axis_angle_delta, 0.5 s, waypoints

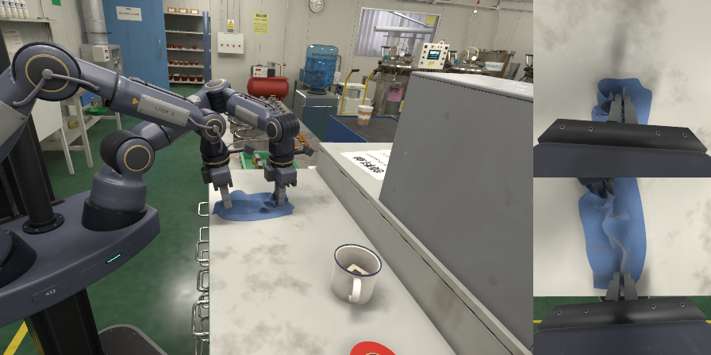R 316 319 33, 13 15 -98, 76 -65 0, 6. L 407 447 16, 3 4 -100, 83 -55 0, 3. Camera 790 -213 456, -50 75 -43, 82 57 6

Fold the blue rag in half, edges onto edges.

right position: -0.5 -0.7 3.1; rotation: 0.37 -0.27 0.89 2.9; gripper: 0.4
left position: 0.0 0.0 -0.3; rotation: -0.69 0.70 0.19 0.1; gripper: 0.6
